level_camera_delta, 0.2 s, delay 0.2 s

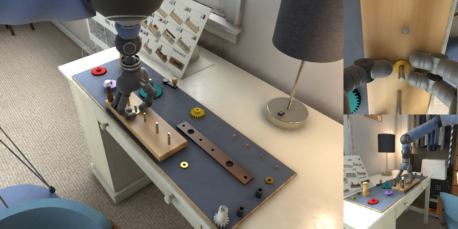R -128 659 764, 0 100 0, -79 0 -61, 21, tips 0 -23 159, 15 21 160, -15 21 160. Base. Camera 701, -1 66 75, 100 1 0

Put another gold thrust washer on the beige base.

R516460478500500500504t500498500i500502500m500502500 B500500500
